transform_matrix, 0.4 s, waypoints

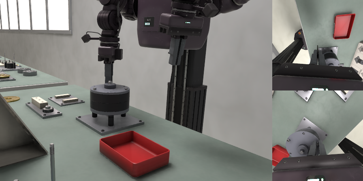R 375 25 135, 0 0 -100, -76 -65 0, 9. L 333 285 231, -4 -17 -98, 98 -21 -1, 5. Base. Camera 855 725 293, -64 -74 -22, -76 65 4
right matrix: 0.649 -0.761 0.000 0.375 -0.761 -0.649 -0.004 0.025 0.003 0.003 -1.000 0.135; gripper: 0.009
left matrix: 0.204 0.978 -0.043 0.333 0.963 -0.208 -0.174 0.285 -0.179 -0.006 -0.984 0.231; gripper: 0.005
base: 0.000 0.000 0.000

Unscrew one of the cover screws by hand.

right matrix: 0.940 -0.341 0.001 0.376 -0.341 -0.940 -0.006 0.026 0.003 0.005 -1.000 0.135; gripper: 0.007
left matrix: 0.204 0.978 -0.043 0.333 0.962 -0.208 -0.174 0.285 -0.180 -0.006 -0.984 0.231; gripper: 0.000
